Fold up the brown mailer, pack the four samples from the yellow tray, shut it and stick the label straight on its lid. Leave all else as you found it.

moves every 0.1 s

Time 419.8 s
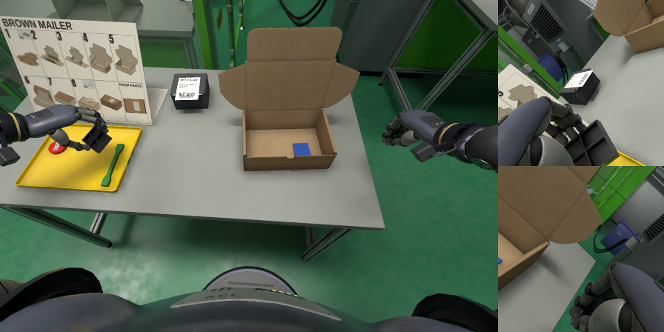C558 R592616342497597524483475595000t514545623i520552625m504550625r487551621l472553609e641560241 L402618347519596522438529427047t516484624i521422625m504422625r488423622l472426609e364553246

L546497507502515499500
L549497507500514500500
L550497506499513502500
L550498505499512503500
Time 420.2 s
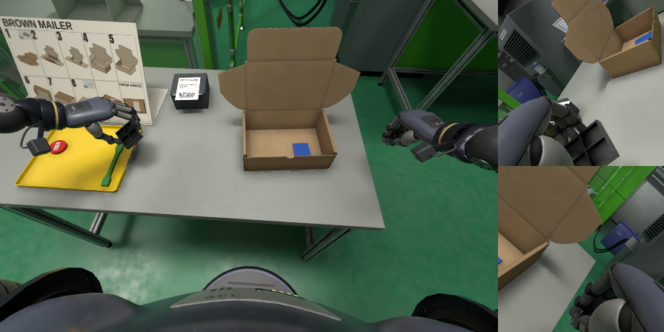C558 R592615342497597524483475595000t514545623i520552625m504550625r487551621l472553609e641560241 L424617350521596517423527442047t515484624i521422625m504422625r488423622l472426609e365554258

L549497505499512503500
L549497504498512503500e509498537
L549497505498512503500
L550497506499512503500
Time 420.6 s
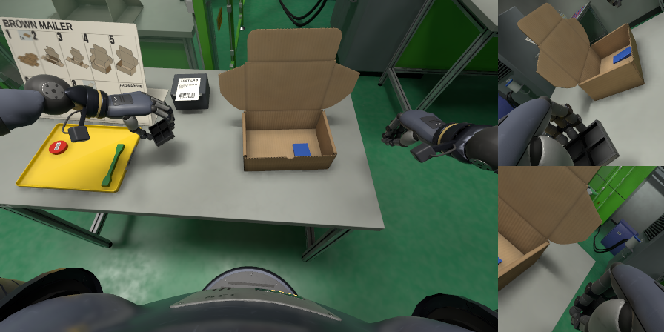C558 R592616342497597525483475595000t514545623i520552625m504550625r487551621l472553609e641560241 L445616352519598511413522457047t515484624i521422625m504422625r488423622l472426609e369554274

L550498506499512503500e519496543
L549498506498512503500
L549498507498511503500
L549500507499511503500
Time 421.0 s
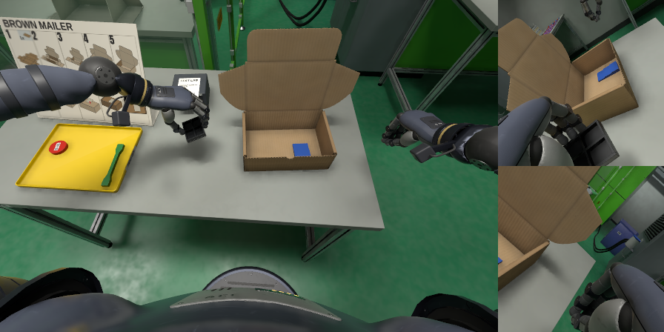C558 R592616342497597524483475595000t514545623i520552625m504550625r487551621l472553609e641560241 L467616354516599505405517472047t515484624i521422625m504422625r488423622l472426609e379553293

L550500507499511503500t498480496m501507498
L551501508499510503500e538495539
L551500509499507503500
L550499509500505503500
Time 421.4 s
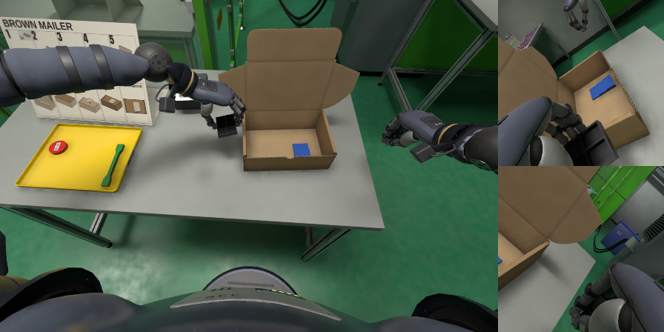C558 R592616342497597524483475595000t514545623i520552625m504550625r487551621l472553609e641560241 L489616358511599501402511485047t514484624i521422625m504422625r488423622l472426609e395551310

L550500510500504504500
L549501511500503504500
L549504513500504504500
L548508513500504504500t501480496i499511499m500507499r500503499
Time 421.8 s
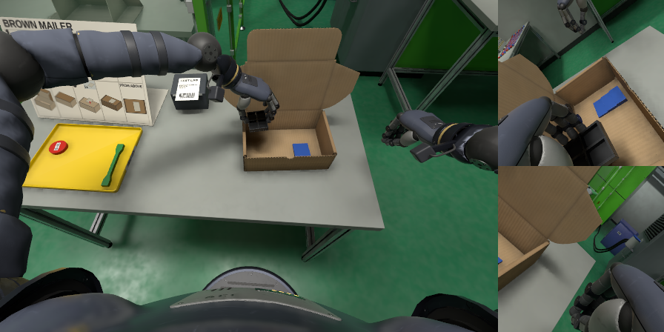C558 R592616342497597524483475595000t514545623i520552625m504550625r487551621l472553609e641560241 L508617362506600500401506490047t514484624i521422625m504422625r488423622l472426609e416550322

L540520510500503504500
L528532507500502504500
L514543504
L503547502
